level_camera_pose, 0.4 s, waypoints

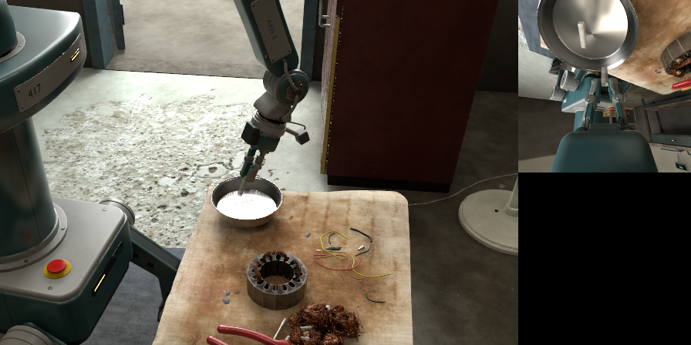R -8 716 989, -35 91 -21, 51 -1 -86, 9. Camera 1233, 1 58 81, 100 -2 0
R498679497465591479551499414009

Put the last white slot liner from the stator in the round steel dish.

R498682498465591480550500414006
